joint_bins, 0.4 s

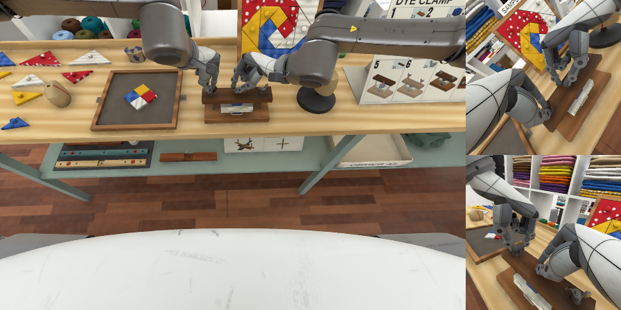R joints 72 58 -77 112 -129 27 -108, 572 -11 958, 0 53 -85, 88 41 25, 0, tips 17 41 134, 18 61 135, 7 47 80, -11 43 71. L joints 86 54 -81 114 -120 61 -114, 562 63 963, -1 0 -100, -92 39 0, 0, tips 17 -41 133, 18 -60 134, 7 -48 68, -11 -47 60. Torso joints 710. Base. Head 0 62. Camera 117 0 1389, 47 0 -88, 0 -100 0

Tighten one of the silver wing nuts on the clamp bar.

130 130 129 129 131 127 128 28 128 130 128 128 128 128 128 128 128 128 128 128 130 126 130 131 124 138 142 0 127 129 128 128 128 128 128 128 128 128 128 128 128 128 128 128 128 128
